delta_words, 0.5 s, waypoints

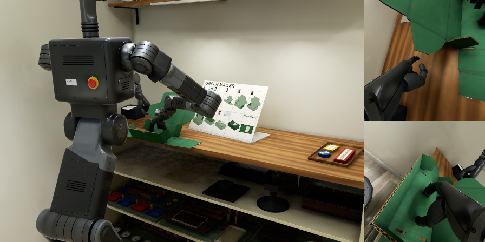R -134 530 1759, 5 99 9, -79 -2 62, 64, tips 14 7 124, 23 86 125, 7 85 126, -10 41 65, -22 39 58. L -263 485 2035, -33 94 -4, -94 -33 -9, 0, tips 37 -83 87, 25 -139 102, 5 -40 64, -9 -38 59, -21 -38 55. Base. Camera 1367, -1 25 97, 100 3 0

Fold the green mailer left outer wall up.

R right 3 down 16 near 4 tipnear 1 tipright 1 close 3t501502500i500499500m500499500r500500500l500500500 L right 1 up 28 near 28 cw 6 tipright 2t500500500i500500500m500500500r500500500l500500500
